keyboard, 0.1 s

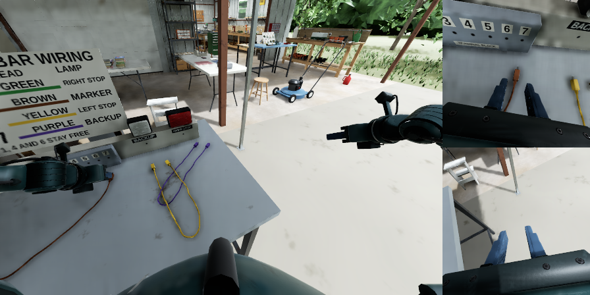R 391 296 413, -10 67 74, 99 0 14, 34. L -422 417 338, -19 76 62, 96 0 29, 34. Base. Head 0 40. Camera 473, 0 64 77, 100 0 0

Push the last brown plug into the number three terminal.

L> a2 f9 w7
